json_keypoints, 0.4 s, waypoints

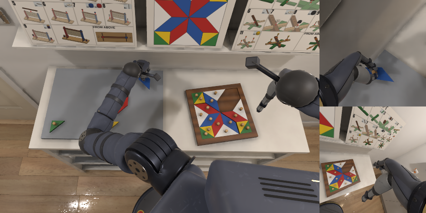R 432 86 465, 0 0 -100, 100 0 0, 96, tips 15 -12 123, 21 106 124, 4 106 125, -13 107 122, -28 104 102. L 407 572 75, 0 0 -100, -91 -42 0, 6, tips 15 -34 125, 24 -54 125, 7 -57 126, -10 -41 63, -22 -39 57. Base. Camera -24 141 1057, 33 25 -91, 65 -76 3
{"right": {"points": [432.3, 86.5, 585.0, 374.3, 86.4, 465.0, 490.3, 86.3, 465.0], "thumb": [14.9, -12.0, 123.1], "index": [21.1, 105.6, 124.2], "middle": [3.9, 106.2, 125.3], "ring": [-12.6, 106.7, 121.6], "little": [-28.2, 104.3, 102.2]}, "left": {"points": [407.0, 571.3, 194.8, 394.8, 566.0, 74.8, 418.6, 577.0, 74.8], "thumb": [15.3, -34.1, 124.9], "index": [23.7, -53.9, 125.3], "middle": [7.0, -56.8, 126.3], "ring": [-9.9, -40.9, 63.0], "little": [-21.7, -39.2, 56.8]}, "base": [0.0, 0.0, 0.000]}

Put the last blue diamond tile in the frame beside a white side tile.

{"right": {"points": [432.6, 86.0, 585.0, 374.6, 86.0, 465.0, 490.6, 86.0, 465.0]}, "left": {"points": [471.8, 432.1, 197.4, 462.0, 432.5, 77.4, 482.0, 432.1, 77.5], "thumb": [15.0, -38.7, 123.8], "index": [23.5, -53.1, 125.0], "middle": [6.7, -53.7, 125.4], "ring": [-10.0, -41.1, 63.0], "little": [-21.2, -39.1, 57.3]}, "base": [0.0, 0.2, 0.000]}
